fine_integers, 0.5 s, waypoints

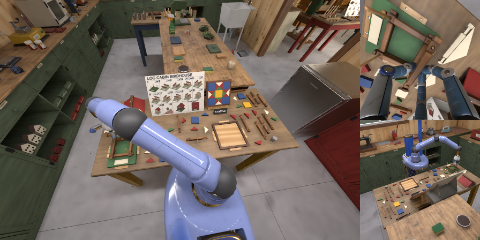R 424 468 110, -2 0 -100, 100 0 -2, 9, tips 0 -17 145, 5 8 142, -5 8 142. Base. Head -8 55. Camera 11 141 767, 57 -8 -82, -14 -99 0
42426,46811,10979,-22161,-22070,267,879,0,-1737,14506,546,837,14179,-493,849,14188,0,0,0,-1401,9606

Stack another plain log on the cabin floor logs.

42417,46767,8575,-22160,-22069,255,1947,0,1136,12732,-1837,-1025,11960,1875,-1021,11968,-3,10,1,-1412,9597
